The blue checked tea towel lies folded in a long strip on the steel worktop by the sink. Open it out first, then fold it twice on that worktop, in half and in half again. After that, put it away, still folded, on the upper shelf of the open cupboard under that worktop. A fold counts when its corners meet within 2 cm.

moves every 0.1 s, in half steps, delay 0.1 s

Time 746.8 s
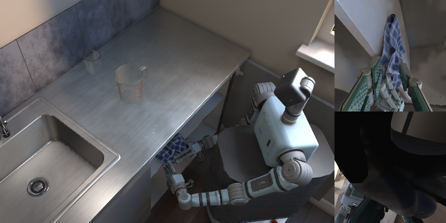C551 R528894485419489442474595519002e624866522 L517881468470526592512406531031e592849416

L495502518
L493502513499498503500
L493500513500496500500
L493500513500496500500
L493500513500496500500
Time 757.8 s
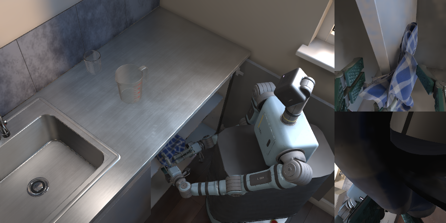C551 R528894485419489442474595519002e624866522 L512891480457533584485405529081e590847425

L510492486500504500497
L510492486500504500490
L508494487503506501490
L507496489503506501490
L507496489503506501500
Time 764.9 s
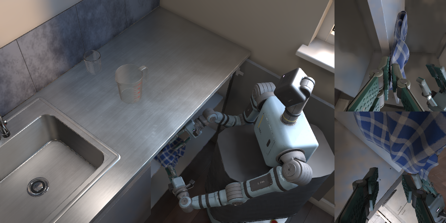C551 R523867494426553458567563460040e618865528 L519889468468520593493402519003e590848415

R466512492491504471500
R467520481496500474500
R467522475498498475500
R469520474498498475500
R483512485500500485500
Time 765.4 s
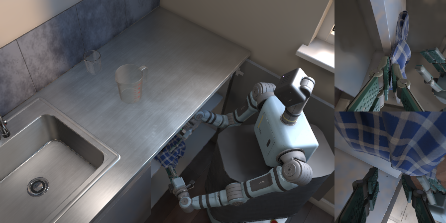C551 R514871491441567455580540455040e600861524 L519889468468521593493402519003e590848415

hold
R502500499500500500500
hold
hold
R494514494
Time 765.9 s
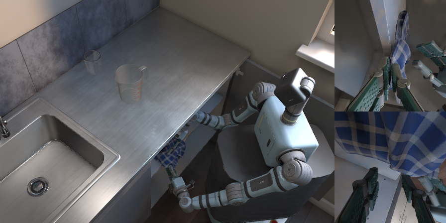C551 R512873489446571455582534455040e596860522 L519889468468521593493402519003e590848415

R488528487
R484534484500498500500
R487530485
R493522490
R497514497
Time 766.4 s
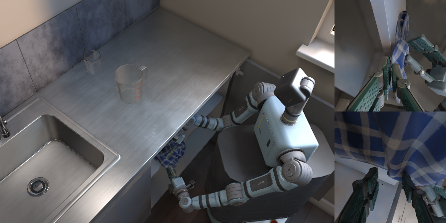C551 R509879486447571454583534456040e596860519 L519889468468521593493402519003e590848415

R500510500
R500510500
R500508500
hold
hold
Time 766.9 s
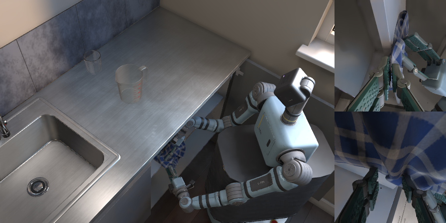C551 R509882485446571454583534456040e596860518 L519889468468521593493402519003e590848415

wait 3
R500502500
R500504500
hold
R500504500500498500500
hold
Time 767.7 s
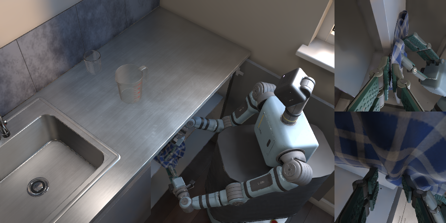C551 R509883485446571454583534456040e597860518 L519889468468521593493402519003e590848415

R500504500500500500500
hold
hold
L500498500500500500510
L500496500500500500507
L500496500
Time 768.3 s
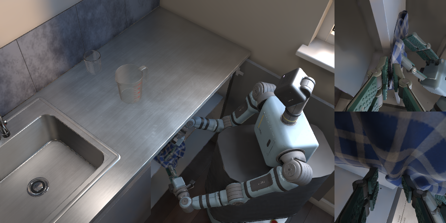C551 R509883485446570454583534456040e596860519 L519888468468521593493402520011e590848415

L500496500
hold
hold
L503500497
L507500496503502501500
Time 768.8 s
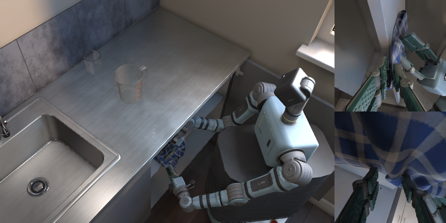C551 R509883485446570454583534456040e596860519 L519888468468521593493402519011e591849415

L509500495505500503500
L507500496505500503500
L507500496504500501500
L507500496504500501500
hold
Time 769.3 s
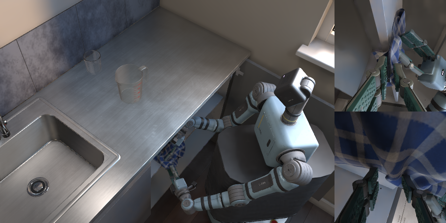C551 R509883485446570454583534456040e596860519 L521888467468517593495401516011e593850414

L504500499503500501497
L502502499
L500506500
L498504501500500500495
L500502500
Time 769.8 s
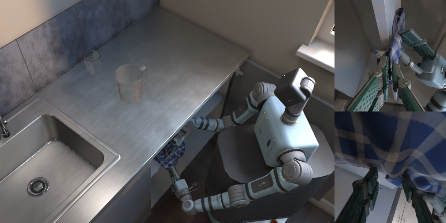C551 R509883485446570454583534456040e596860519 L522888466468515594495401514004e593850414

L500502500
hold
hold
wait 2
R502492499
R503480501
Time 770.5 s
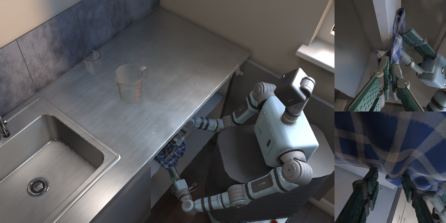C551 R509883485446570454583534456040e596860519 L522889466468515594495401515002e592850414

R501470502
R503468503 L498498501
R515464514502502499500 L495490504
R525460526500504500500 L492484507499500498500
R531460532500506500500 L490480509
